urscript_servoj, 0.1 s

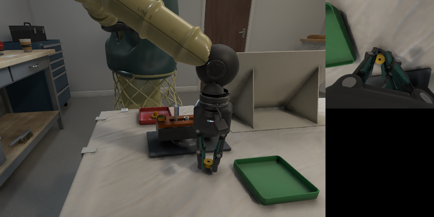R joints 108 35 45 88 -71 -57 -89, 830 -248 32, 0 0 -100, -76 -65 0, 21. Torso joints 591. Base. Camera 1126 -552 334, -80 47 -37, 51 86 -1
servoj([1.8877, 0.6039, 0.7848, 1.5343, -1.2375, -1.0008, -1.5477])
rq_move(208)
set_torso([0.591])
set_base([0.000, 0.000, 0.0000])

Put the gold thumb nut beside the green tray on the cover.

servoj([1.9196, 0.6143, 0.7979, 1.5487, -1.2258, -1.0345, -1.6708])
rq_move(230)
